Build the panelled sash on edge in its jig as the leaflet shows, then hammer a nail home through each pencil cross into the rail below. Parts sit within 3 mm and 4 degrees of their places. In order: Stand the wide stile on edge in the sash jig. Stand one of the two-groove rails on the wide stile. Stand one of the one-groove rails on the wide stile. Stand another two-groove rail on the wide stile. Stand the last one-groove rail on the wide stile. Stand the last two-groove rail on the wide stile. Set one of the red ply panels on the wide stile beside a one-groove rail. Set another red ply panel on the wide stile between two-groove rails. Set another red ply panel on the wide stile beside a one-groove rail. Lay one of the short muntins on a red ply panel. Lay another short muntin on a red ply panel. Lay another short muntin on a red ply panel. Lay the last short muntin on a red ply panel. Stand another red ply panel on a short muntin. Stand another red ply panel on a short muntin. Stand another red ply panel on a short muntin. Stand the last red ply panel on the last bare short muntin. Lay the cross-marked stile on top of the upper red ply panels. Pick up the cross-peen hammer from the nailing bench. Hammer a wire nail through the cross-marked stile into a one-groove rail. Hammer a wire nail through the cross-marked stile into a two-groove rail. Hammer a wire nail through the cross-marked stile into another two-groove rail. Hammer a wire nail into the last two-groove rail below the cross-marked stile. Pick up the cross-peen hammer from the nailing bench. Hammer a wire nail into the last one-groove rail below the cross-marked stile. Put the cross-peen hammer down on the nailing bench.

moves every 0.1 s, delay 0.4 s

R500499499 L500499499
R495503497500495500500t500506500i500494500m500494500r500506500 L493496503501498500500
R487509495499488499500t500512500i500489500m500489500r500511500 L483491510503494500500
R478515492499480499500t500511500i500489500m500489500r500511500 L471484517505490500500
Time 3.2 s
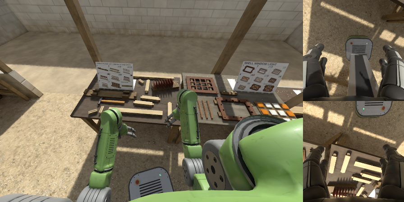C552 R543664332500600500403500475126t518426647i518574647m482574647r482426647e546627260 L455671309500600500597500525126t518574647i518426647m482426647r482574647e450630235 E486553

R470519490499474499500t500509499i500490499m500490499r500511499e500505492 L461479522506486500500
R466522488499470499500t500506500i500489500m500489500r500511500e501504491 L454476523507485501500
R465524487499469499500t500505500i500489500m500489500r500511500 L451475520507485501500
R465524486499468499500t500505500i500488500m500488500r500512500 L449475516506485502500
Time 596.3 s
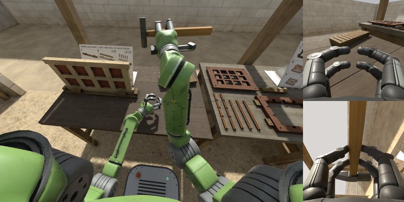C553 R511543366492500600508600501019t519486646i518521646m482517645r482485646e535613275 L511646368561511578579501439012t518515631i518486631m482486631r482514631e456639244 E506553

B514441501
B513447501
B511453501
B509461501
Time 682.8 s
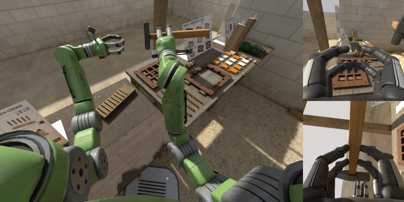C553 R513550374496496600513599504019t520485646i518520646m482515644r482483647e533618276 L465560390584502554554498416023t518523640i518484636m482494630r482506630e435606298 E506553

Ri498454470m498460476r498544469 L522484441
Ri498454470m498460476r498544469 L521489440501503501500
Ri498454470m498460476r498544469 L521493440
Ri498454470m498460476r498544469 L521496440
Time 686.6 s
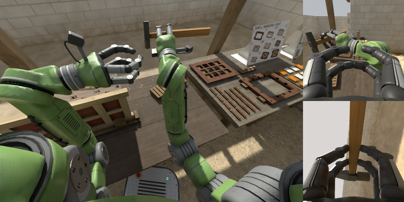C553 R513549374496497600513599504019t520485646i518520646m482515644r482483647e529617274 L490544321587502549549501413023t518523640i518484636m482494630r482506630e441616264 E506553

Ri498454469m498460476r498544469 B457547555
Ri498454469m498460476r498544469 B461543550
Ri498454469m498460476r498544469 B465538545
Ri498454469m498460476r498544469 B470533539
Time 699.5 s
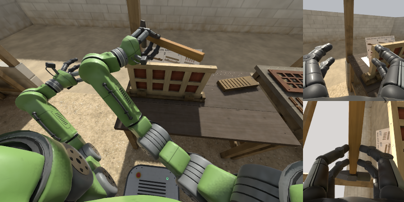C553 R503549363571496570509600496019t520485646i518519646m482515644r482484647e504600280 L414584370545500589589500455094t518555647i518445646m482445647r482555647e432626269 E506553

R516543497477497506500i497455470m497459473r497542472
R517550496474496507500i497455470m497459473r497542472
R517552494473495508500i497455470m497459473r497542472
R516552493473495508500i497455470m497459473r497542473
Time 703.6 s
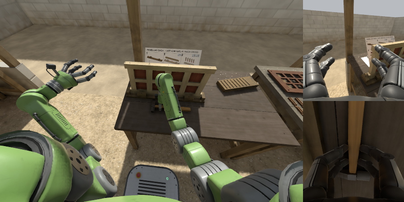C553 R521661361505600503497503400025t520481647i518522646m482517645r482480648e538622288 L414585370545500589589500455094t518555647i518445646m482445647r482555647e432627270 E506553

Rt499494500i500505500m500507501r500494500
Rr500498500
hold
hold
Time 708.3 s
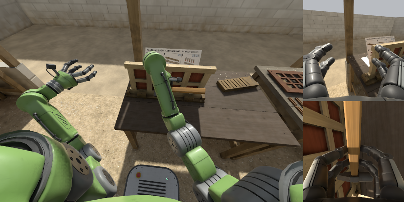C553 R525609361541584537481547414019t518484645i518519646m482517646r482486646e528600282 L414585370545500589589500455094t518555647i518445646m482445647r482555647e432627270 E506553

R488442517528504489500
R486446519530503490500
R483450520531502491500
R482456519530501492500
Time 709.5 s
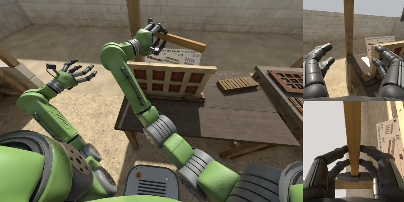C553 R511550381567498574502600501019t518484645i518519646m482518646r482486645e509598288 L414585370545500589589500455094t518555647i518445646m482445647r482555647e432627269 E506553

hold
R493502493500501502500
R488517490500501504500
R498574502500501503500
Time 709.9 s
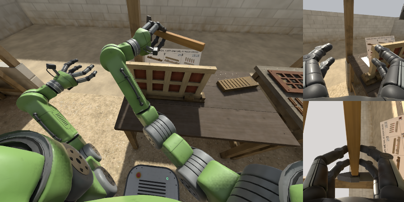C553 R510550381567497574503600502019t518484645i518519646m482518646r482486645e509598288 L414585370545500589589500455094t518555647i518445646m482445647r482555647e432627269 E506553

R512614514
R508546507
R494433489
R486398481
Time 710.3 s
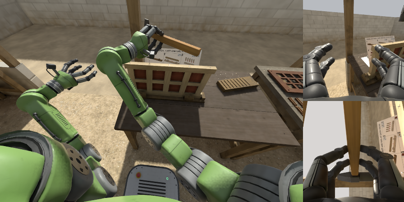C553 R508561380568499573499600502019t518484645i518519646m482518646r482486645e509603286 L414585370545500589589500455094t518555647i518445646m482445647r482555647e432627270 E506553

R489427483
R497479493
R505523502
R515590515
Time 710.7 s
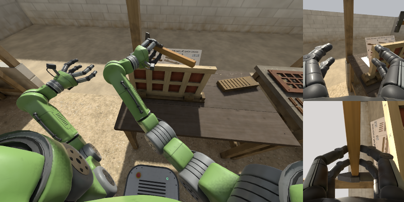C553 R507555379569499573499600502019t518484645i518519646m482518646r482486645e507600286 L414585370545500589589500455094t518555647i518445646m482445647r482555647e432627269 E506553

R520621520
R508546506
R491433487
R484399480500500501500m500460475r500544470
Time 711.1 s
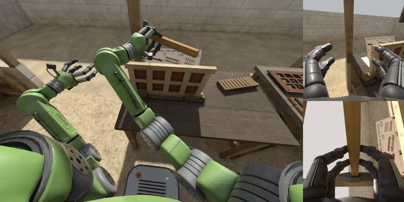C553 R508563380568499573499600501019t518484645i518519646m482518646r482486645e510604286 L415585370545500589589500455094t518555647i518445646m482445647r482555647e432627270 E506553

R489425484
R498476494
R506519503
R515586515
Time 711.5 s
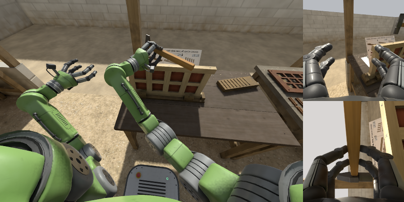C553 R507558379569499573499600502019t518484645i518519645m482517645r482485646e508601286 L414585370545500589589500455094t518555647i518445646m482445647r482555647e432627269 E506553

R519619519
R507544505
R491433487
R484399480i500458473m500462476r500545468
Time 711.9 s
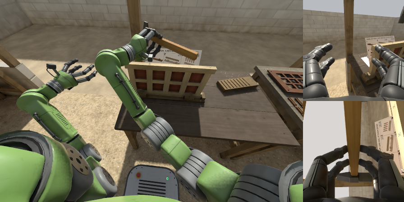C553 R508565380568500573499600501019t518484645i518519645m482517645r482485646e510605286 L415585370545500589589500455094t518555647i518445646m482445647r482555647e432627270 E506553

R489422484m500459474r500543470
R496462492
hold
hold
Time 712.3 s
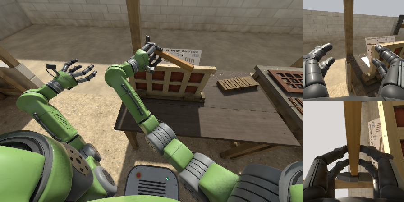C553 R507559379569499573499600502019t518483645i518518645m482517645r482485646e508602286 L414585370545500589589500455094t518555647i518445646m482445647r482555647e432627269 E506553

hold
hold
hold
R500497497
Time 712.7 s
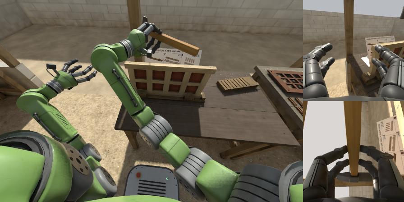C553 R506550377569500573499600501019t518483645i518518645m482517645r482485646e505597287 L414585370545500589589500455094t518555647i518445646m482445647r482555647e432627269 E506553

R500498497
hold
hold
R501498498
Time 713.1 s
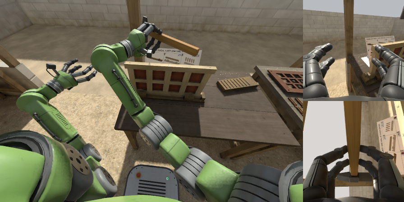C553 R506550377568500573499600501019t518483645i518518645m482517645r482485646e506597287 L414585370545500589589500455094t518555647i518445646m482445647r482555647e432627269 E506553

hold
R502504498501500500500
R504517498501500498500
R509553504
R517610516
R516599515500501499500m500460475r500544469
R502497498
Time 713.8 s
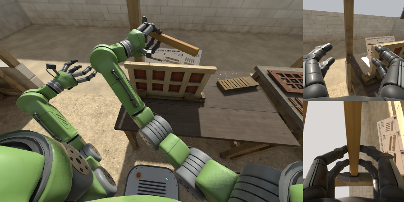C553 R506551377568499573500600502019t518483645i518518645m482517645r482485646e506599286 L414585370545500589589500455094t518555647i518445646m482445647r482555647e432627269 E506553

R487411484m500462477
R485399480
R491442487t500528485m500458474r500542470
R501490497
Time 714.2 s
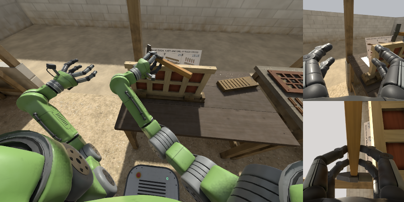C553 R510583381569497573502600502019t519484645i518519645m482515645r482484646e513613283 L414585370545500589589500455094t518555647i518445646m482445647r482555647e432627269 E506553

R510547508
R519612519
R516599515
R501497497e501496498 Le499501500
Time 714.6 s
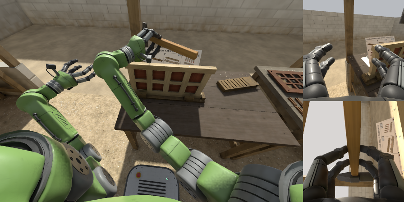C553 R505552376569498572502600501019t518484645i518519645m482518646r482486646e507600286 L414585370545500589589500455094t518555647i518445646m482445647r482555647e433627270 E506553

R486410483m500462477r500545469
R485396480m500459475r500542470
R492442487i500457472m500458474
R501490497
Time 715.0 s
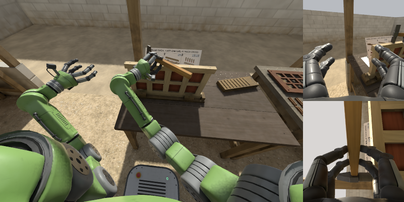C553 R510584381569497572502600502019t519484645i518519645m482516645r482484646e513613282 L414585370545500589589500455094t518555647i518445646m482445647r482555647e432628269 E506553

R510549509
R519613519
R517600515
R500495497
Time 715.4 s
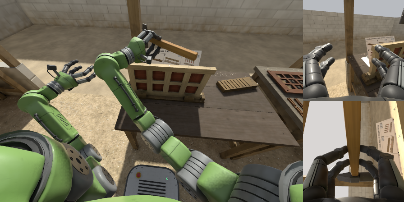C553 R506553376569498572502600501019t518484645i518519645m482518646r482486645e507601286 L414586370545500589589500455094t518555647i518445646m482445647r482555647e433629270 E506553

R485411484m499462477
R484394480m499459475
R492439487t501528485m499458474
R502489497
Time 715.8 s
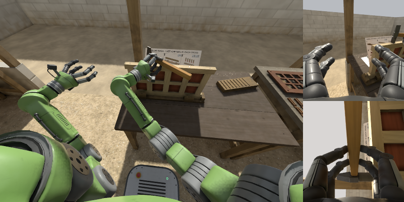C553 R510585381569497572502600502019t519484645i518519645m482515645r482484646e513614282 L414586370545500589589500455094t518555647i518445646m482445647r482555647e432628269 E506553

R510551508m499457473r499541472
R519614519
R516600515
R501496497
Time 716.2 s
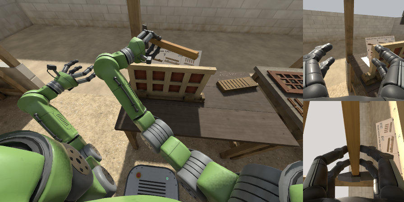C553 R505554376569498572502600501019t518484645i518519645m482518646r482487645e507601286 L414586370545500589589500455094t518555647i518445646m482445647r482555647e433629270 E506553

R486412484i499457473m499463477r499545469
R484393481m499459475r499542470
R491437487m499458474
R501490496
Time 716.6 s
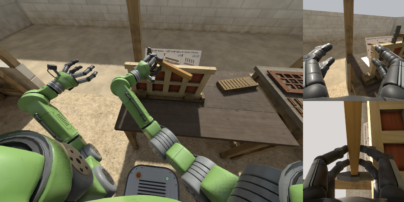C553 R510585381569497572502600503019t520484645i518518645m482515645r482483646e513614282 L414586370545500589589500455094t518555647i518445646m482445647r482555647e432628269 E506553

R510552508
R519615519
R517600516
R501496497
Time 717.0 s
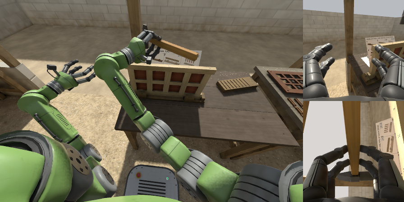C553 R505554376569498572502600501019t519484645i518518645m482518646r482486645e507601286 L414586370545500589589500455094t518555647i518445646m482445647r482555647e433629270 E506553

R486412483t499526486m499466479
R484392480i500459474m500462476
R490427485m500460475
R497463493
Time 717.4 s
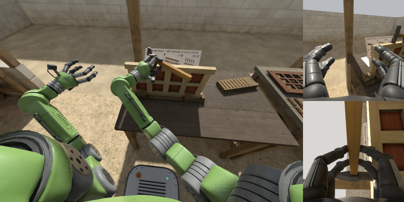C553 R510586381569497572502600502015t520485645i518517644m482513645r482484645e513615282 L414585370545500589589500455094t518555647i518445646m482445647r482555647e432628270 E506553

hold
hold
hold
hold
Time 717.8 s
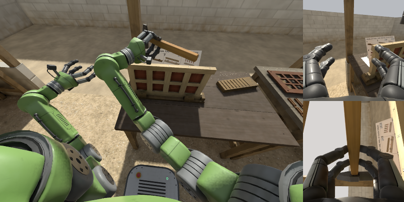C553 R505553376569497572502600501017t519485645i518518645m482516645r482487645e506600286 L414586370545500589589500455094t518555647i518445646m482445647r482555647e432629270 E506553

R502502498498494502500 L494494508498497500500t500498500i500503500m500502500r500498500
R504507499495488504500 L487489519496493499500t500492500i500508500m500508500r500493500
R505508498494481505500 L481483530494489499500t500489499i500512498m500512498r500488499
R504506497495477505500 L476482536493486499500t500490498i500512495m500512495r500488496
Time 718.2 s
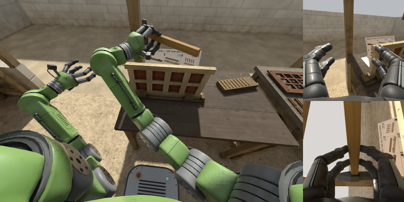C553 R505551375569497572502600501019t518484645i518519646m482518646r482487645e505599286 L414586370545500589589500455094t518555647i518445646m482445647r482555647e432628269 E506553

R501500491497474504500i500456472r500541472 L472480540494483499500t500494497i500513489m500512489r500488490
R498493486500473502500 L470482541495482500500t500496496i500513486m500513486r500487485
R496486480504474501500 L470485542496481501500t500495493i500511489m500511489r500489488
R496483477506476501500 L469488542497479502500t500492490i500510495m500510495r500490494
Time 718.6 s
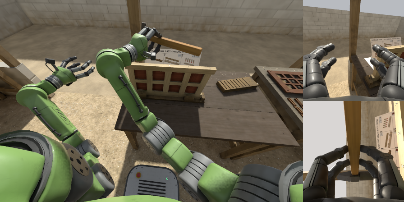C553 R505554376553506584498600494019t518484645i518519646m482518646r482487645e512605282 L408581379536505593593496464075t518546646i518454645m482455646r482546646e427623277 E506553

R497484478506481501500 L471492541499479503500t500489489i500510498m500510498r500490498
R498486482505487500500 L474494538501480504500t500491493i500512500m500512500r500488500
R499491490503493500500 L480497531502483504500t500493497i500511500m500512500r500488500
R500496496 L486498522502487504500t500493499i500505500m500505500r500495500
